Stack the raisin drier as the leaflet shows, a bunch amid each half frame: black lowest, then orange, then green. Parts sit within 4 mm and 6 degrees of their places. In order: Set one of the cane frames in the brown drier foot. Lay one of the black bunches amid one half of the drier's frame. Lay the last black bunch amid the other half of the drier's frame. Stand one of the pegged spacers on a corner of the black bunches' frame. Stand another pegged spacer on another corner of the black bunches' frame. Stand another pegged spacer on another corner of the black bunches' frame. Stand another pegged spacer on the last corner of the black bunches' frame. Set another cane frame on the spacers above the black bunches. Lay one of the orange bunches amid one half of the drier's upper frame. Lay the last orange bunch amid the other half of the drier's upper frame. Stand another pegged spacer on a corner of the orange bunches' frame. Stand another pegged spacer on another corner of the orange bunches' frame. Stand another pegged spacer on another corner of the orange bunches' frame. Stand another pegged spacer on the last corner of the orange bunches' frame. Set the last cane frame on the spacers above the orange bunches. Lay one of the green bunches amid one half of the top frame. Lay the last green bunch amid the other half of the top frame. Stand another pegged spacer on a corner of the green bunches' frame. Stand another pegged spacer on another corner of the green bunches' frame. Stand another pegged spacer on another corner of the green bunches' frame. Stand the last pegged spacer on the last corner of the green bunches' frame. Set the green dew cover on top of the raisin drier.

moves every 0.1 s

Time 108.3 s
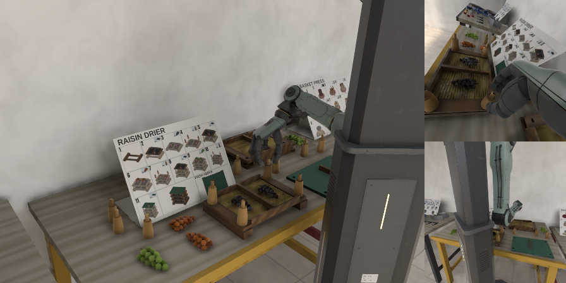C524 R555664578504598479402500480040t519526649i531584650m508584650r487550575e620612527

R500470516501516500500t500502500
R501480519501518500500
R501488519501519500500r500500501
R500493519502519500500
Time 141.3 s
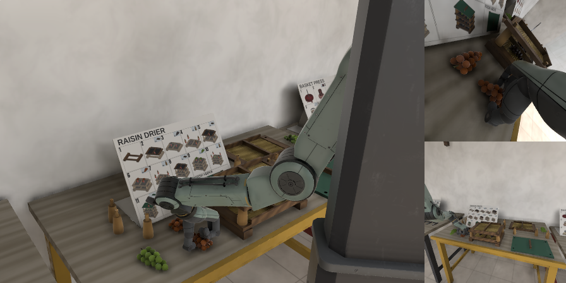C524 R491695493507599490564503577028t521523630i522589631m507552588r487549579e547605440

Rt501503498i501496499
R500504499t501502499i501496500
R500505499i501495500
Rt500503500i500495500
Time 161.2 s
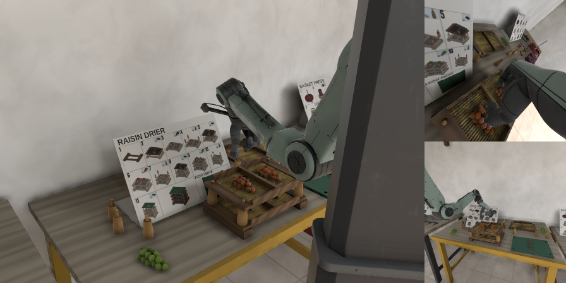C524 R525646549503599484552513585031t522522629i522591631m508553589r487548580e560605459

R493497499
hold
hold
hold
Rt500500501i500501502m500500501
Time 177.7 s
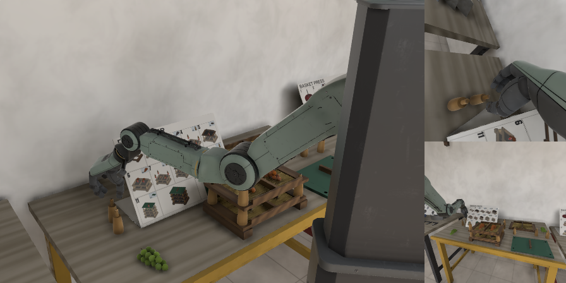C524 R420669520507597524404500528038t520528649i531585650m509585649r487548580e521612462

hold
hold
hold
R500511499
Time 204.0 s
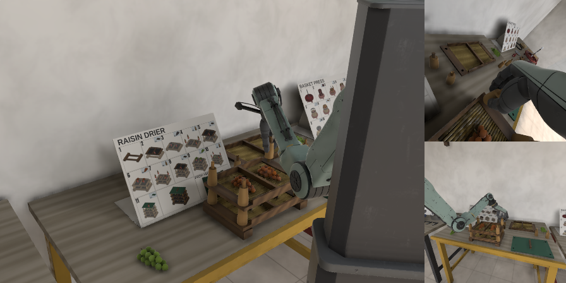C524 R553651578500600499551501586020t519537649i531574650m507577650r487552567e567627473

R499505499
R499505499
R500506499
R500506499
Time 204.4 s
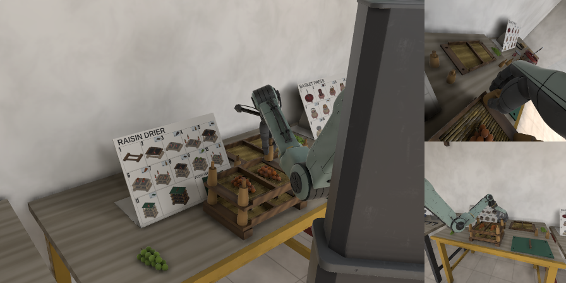C524 R552654577501600499551501586020t519537649i531574650m507577650r487552567e567628472

R500505500
R500505500
R500505500
R500503500
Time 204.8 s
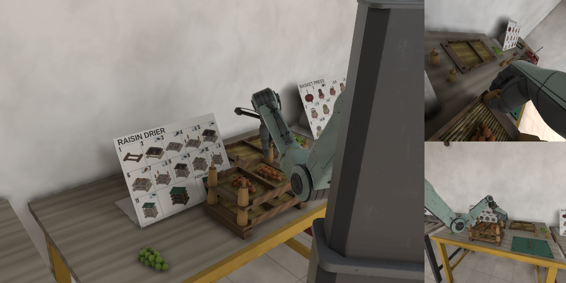C524 R552656577500600499551500586020t519536649i531573650m507577650r487552567e567628472

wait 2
Rt500506498i500498499m500497499
R500501500t500501500i500501500m500500501
R501501500t500499500m500501500
hold
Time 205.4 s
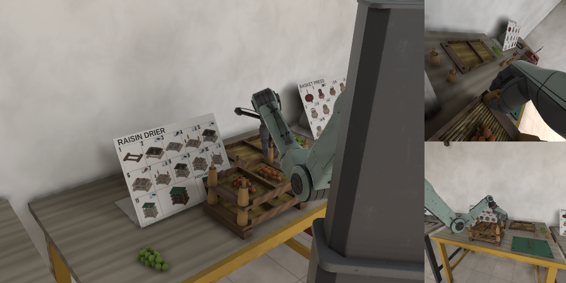C524 R552656577501600499551501586023t519535649i531575650m507578650r487552567e567628472

Rt500499500i500501500m500501499
Ri500502500m500501500
Rt500495500i500506500m500505500r500500501
R500498500t500491499i500509500m500508500r500498505
R500489500t500494499m500506500r500497508
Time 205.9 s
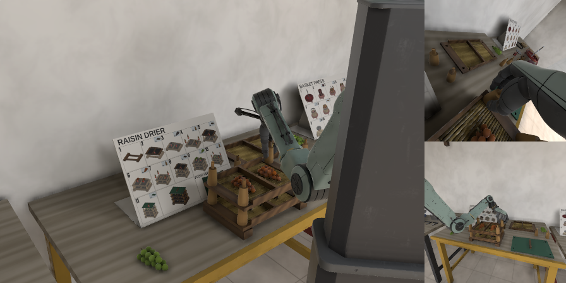C524 R553656577500600499551501586033t519530649i531581650m507583650r487551569e567628472

R500478501m501502500r500497508
R500467506500501499500m501499500r500499506
R499463512500502499500r500500504
R495475525500503500500r500500503
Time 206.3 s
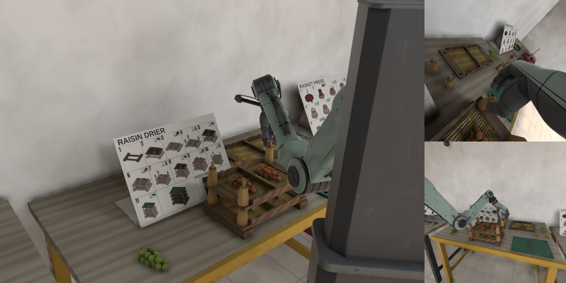C524 R553643580501600500553500585039t519527648i531584650m508585650r487548578e565625478

R493493536499504500500
R493506541499505500500
R493514540500505500500
R495525528501504500500
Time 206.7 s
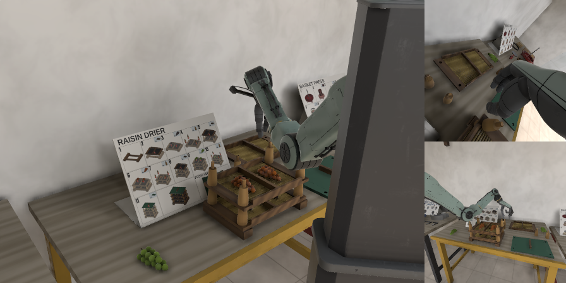C524 R550644597501600498558501581039t519527648i531584650m508585650r487548580e561614492

R497533515
R498530506
R499519502
R500510500
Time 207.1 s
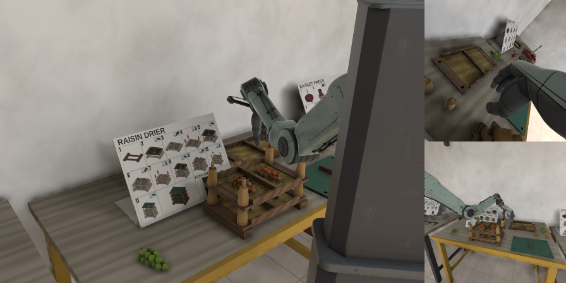C524 R549655601501600498560501580039t519527648i531584650m508585650r487548580e561612493

R500504499
hold
hold
hold
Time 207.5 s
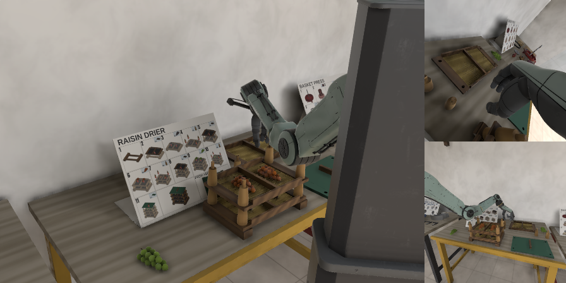C524 R549656601501600499560500580039t519527648i531584650m508585650r487548580e561613492

B500500506
B500500514
B500500518
B500500511
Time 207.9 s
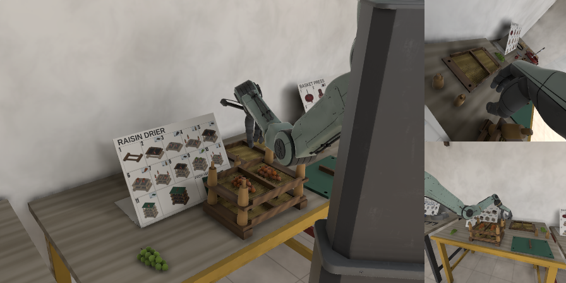C524 R541656600501600499556500583039t519527648i531584650m508585650r487548580e558613492

B504500503
B512500499
B522500496
B531499490
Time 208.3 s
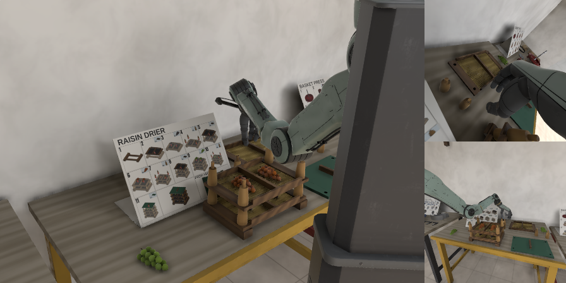C524 R537656605501600499555500584039t519527648i531584650m508585650r487548580e556613496

B539499487
B546498488
B552498488
B556498490
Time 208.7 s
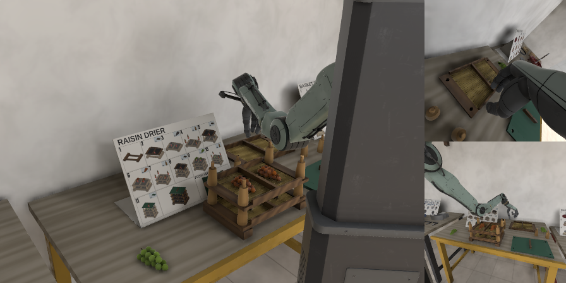C524 R542656627501600499556500583039t519527648i531584650m508585650r487548580e558613516

B559498492
B560497493
B559497495
B555498498
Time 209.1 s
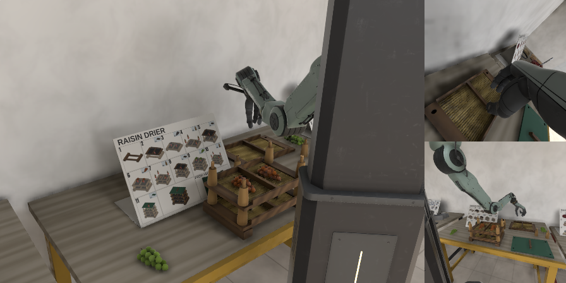C524 R547656654501600499557501582039t519527648i531584650m508585650r487548580e562613543

B550498500
B545498500
B538498501
B529498502
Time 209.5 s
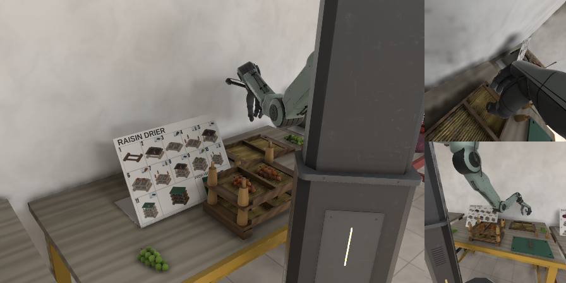C524 R550657673501600498558501582039t519527648i531584650m508585650r487548580e564613563

B519498503
B509498504
hold
hold
